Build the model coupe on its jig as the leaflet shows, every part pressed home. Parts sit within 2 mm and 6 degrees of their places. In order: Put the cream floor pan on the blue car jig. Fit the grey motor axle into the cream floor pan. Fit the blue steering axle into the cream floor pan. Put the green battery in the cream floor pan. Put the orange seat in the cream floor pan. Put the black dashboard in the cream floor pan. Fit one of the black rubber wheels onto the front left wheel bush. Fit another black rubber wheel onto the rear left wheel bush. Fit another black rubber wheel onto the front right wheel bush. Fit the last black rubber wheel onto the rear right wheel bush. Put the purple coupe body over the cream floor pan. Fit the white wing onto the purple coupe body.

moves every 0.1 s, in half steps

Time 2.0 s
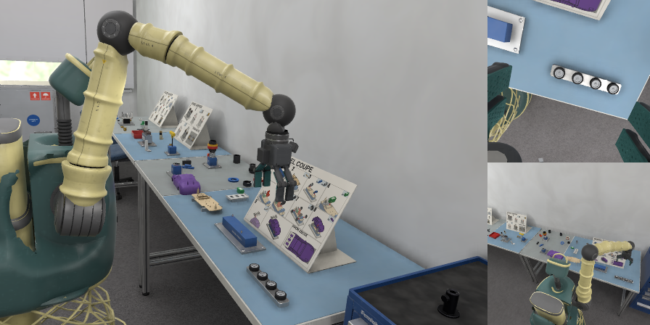C515 R528593515500600500544500410112e418492536

hold
R500498500
R500492500e500492500
R500482500e500482500
R498474500e500474500
R498468500e500466500
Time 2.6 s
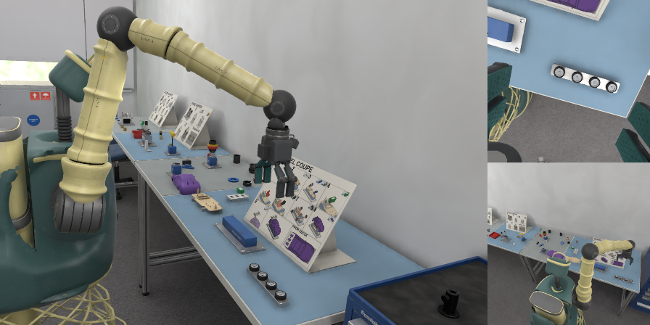C515 R528589515500600500544500410112e417488536

R500460500e500460500
R500454502e498458500
R499448502e496458501
R498450500e496458501
R500458500e500458500
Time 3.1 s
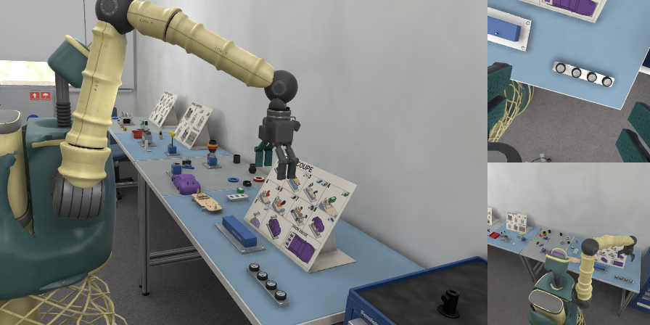C515 R528576515500600500544500410112e417477536

R500458500e500458500
R500458500e500458500
R498458500e500458500
R498458500e500458500
R500460502e500458500
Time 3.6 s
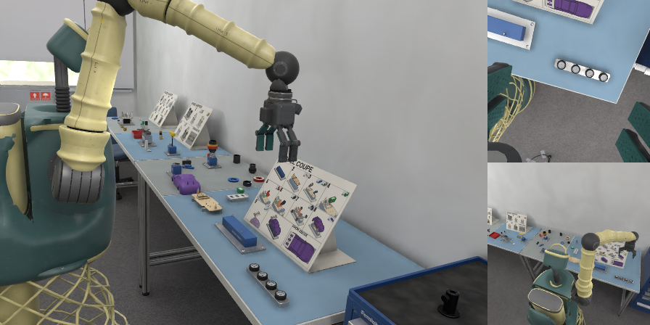C515 R528565515500600500544500410112e417465536

R500458502e500460500
R500460500e500460500
R498458500e500460500
R498460500e500460500
R500460500e500460500
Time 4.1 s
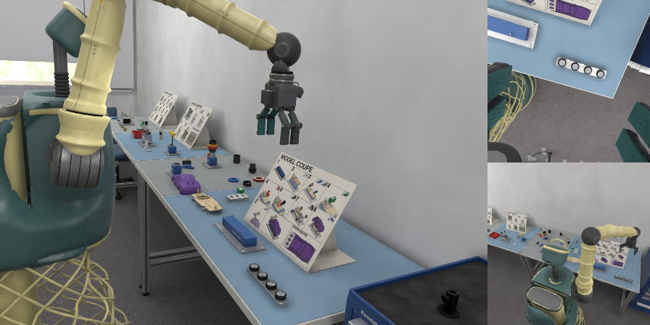C515 R528553515500600500544500410112e417454536

R500458500e500460500
R500460500e500460500
R499462502e500460500
R499462502e500460500
R500458500e500460500
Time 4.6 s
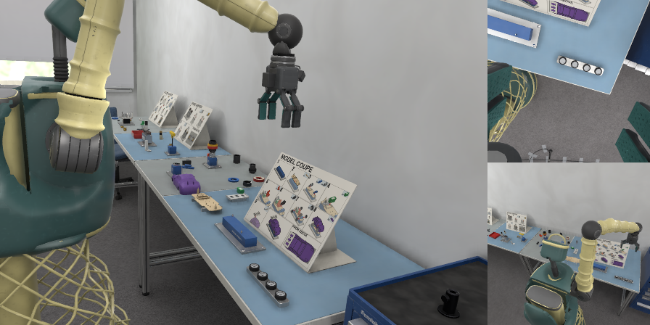C515 R528542515500600500544500410112e417443536

R500458500e500460500
R500460500e500460500
R498462500e500460500
R498460500e500460500
R500460502e500460500
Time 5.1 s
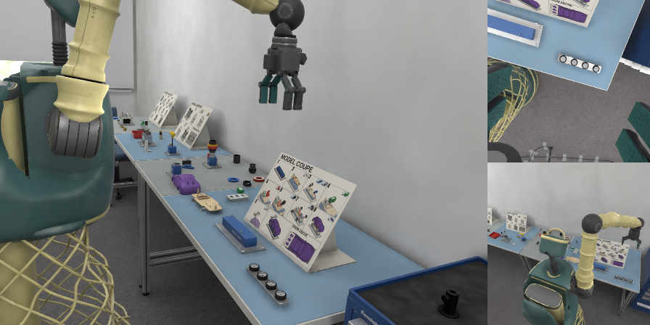C515 R528531515500600500544500410112e417431536

R500460502e500460500
R500460500e500460500
R500460500e500460500
R498464500e502460500
R498472500e504462501
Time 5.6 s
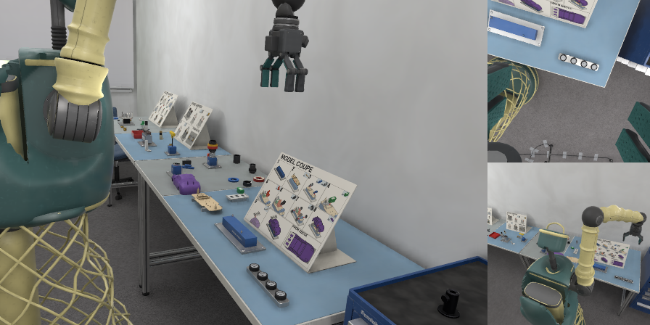C515 R528520515500600500544500410112e417420536

R500482500e504474501
R500490502
hold
hold
hold
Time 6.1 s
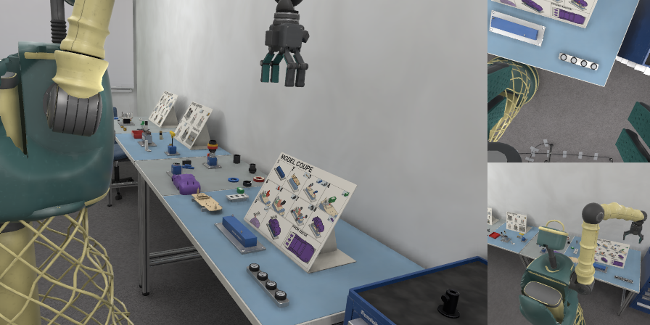C515 R528518515500600500544500410112e418417536

hold
R500498500
B500500503
B500500516
B500500533
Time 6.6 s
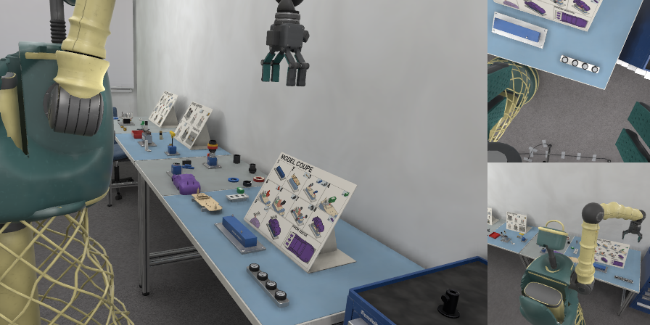C515 R529518520500600500547500412112e418417537

R500500508 B500500544
B500500544
R499498502 B500500534
B500500517
R498498492
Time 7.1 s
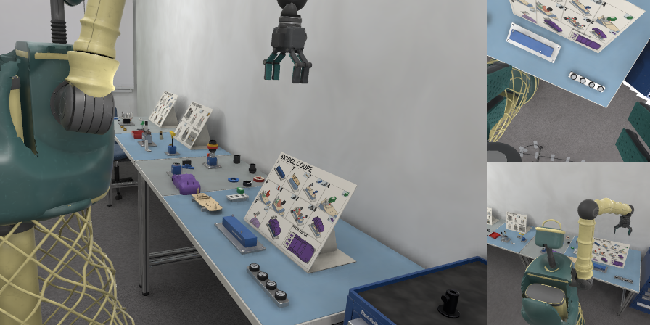C515 R533518543500600500557500418112e421417547

hold
hold
hold
hold
hold
